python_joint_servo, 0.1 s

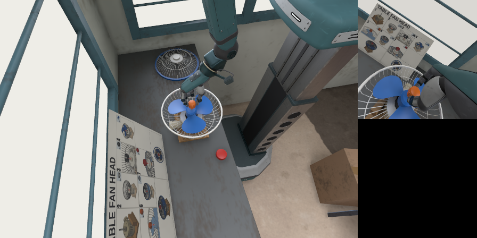R joints -12 68 131 -58 17, 417 103 186, 1 19 -98, 100 -3 0, 12, tips 16 27 124, 15 64 125, 7 44 63. Torso joints 980. Camera 520 510 779, -6 -50 -86, -98 17 -3
arm.servo_j([-0.213, 1.191, 2.286, -1.006, 0.303])
arm.gripper.move(0.012)
arm.move_thumb(0.016, 0.027, 0.124)
arm.move_index(0.015, 0.064, 0.125)
arm.move_middle(0.007, 0.044, 0.063)
torso.move(0.980)

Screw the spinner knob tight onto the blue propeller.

arm.servo_j([-0.218, 1.202, 2.277, -1.008, 0.290])
arm.gripper.move(0.000)
arm.move_thumb(0.017, 0.048, 0.118)
arm.move_index(0.019, 0.044, 0.117)
arm.move_middle(0.007, 0.044, 0.062)
